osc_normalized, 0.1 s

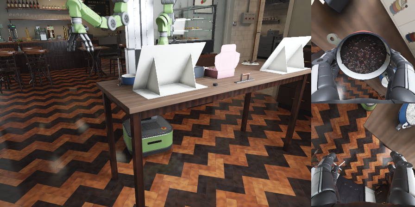R 408 -535 1053, 0 0 -100, 67 74 0, 126, tips 18 -74 147, 18 74 147, -18 74 147, -18 -74 147. L 434 8 962, 0 0 -100, 83 -55 0, 113, tips 19 65 148, 18 -64 147, -18 -62 148, -18 64 149. Base. Camera 1781 -541 1160, -88 32 -34, 34 94 -2

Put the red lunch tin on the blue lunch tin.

[0.000, 0.000, 0.000, 0.000, 0.000, 0.000, -1.00, 0.000, 0.000, 0.000, 0.000, 0.000, 0.000, 0.000, 0.000, 0.000, 0.000, 0.000, 0.000, 0.015, -0.105, 0.125, 0.000, -0.001, -0.027, -0.56, 0.000, 0.000, 0.000, 0.000, 0.000, 0.000, 0.000, 0.000, 0.000, 0.000, 0.000, 0.000, 0.000, 0.000, 0.000]
